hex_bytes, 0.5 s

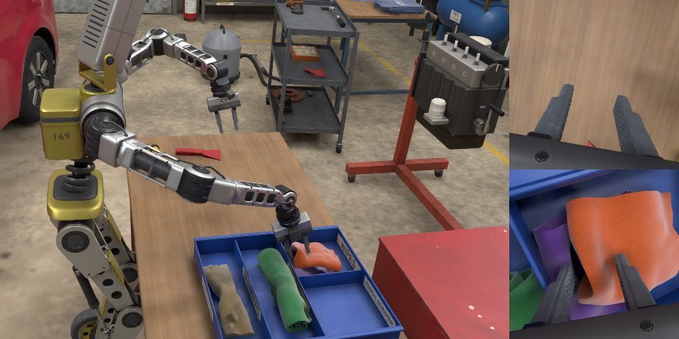R 215 1084 1445, 32 94 7, 92 -33 19, 44. L -25 906 1905, 25 95 -19, -95 20 -22, 44. Base. Camera 1130, 4 49 87, 100 -7 0

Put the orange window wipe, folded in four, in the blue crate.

80483B83D8068197C2CA680080080080080080099C800800800
